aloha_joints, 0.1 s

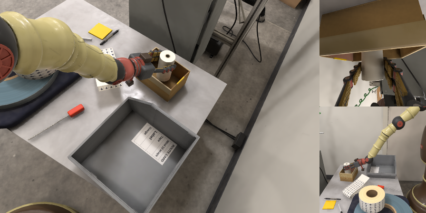R joints -6 93 26 29 36 -36 -20, 930 3 561, 87 -25 -43, 28 96 1, 61. Torso joints 232. Camera 407 -223 1200, 45 18 -87, 55 -83 11
[-0.110, 1.617, 0.450, 0.502, 0.629, -0.633, -0.345, 0.46, 0.232]

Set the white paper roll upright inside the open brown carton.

[-0.108, 1.678, 0.414, 0.464, 0.630, -0.621, -0.351, 0.37, 0.232]
